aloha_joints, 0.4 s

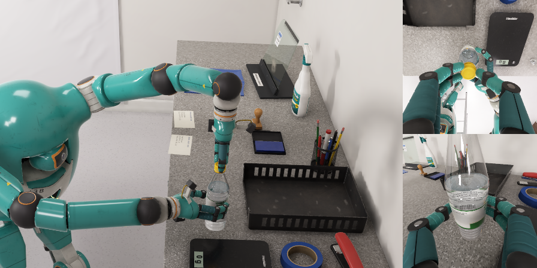R joints 106 23 -69 55 139 -29 29, 636 238 90, 17 95 -27, 98 -18 -1, 55, tips 0 -38 145, 12 34 147, -12 34 147. L joints 138 47 -95 33 -67 107 -31, 639 244 222, 1 0 -100, 68 -74 1, 21, tips 0 19 145, 12 -18 146, -12 -21 146. Torso joints 406. Camera 1484 -767 1126, -57 63 -53, 71 70 5
[2.401, 0.819, -1.665, 0.582, -1.178, 1.875, -0.545, 0.17, 0.000, 0.019, 0.145, 0.012, -0.018, 0.146, -0.012, -0.021, 0.146, 1.847, 0.396, -1.210, 0.967, 2.431, -0.510, 0.511, 0.44, 0.000, -0.038, 0.145, 0.012, 0.034, 0.147, -0.012, 0.034, 0.147, 0.406]

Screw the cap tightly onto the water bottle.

[2.383, 0.828, -1.605, 0.605, -1.223, 1.883, -1.244, 0.05, 0.000, -0.005, 0.134, 0.012, 0.000, 0.139, -0.012, 0.003, 0.137, 1.847, 0.395, -1.210, 0.966, 2.431, -0.512, 0.510, 0.32, 0.000, -0.024, 0.143, 0.012, 0.021, 0.145, -0.012, 0.022, 0.144, 0.406]
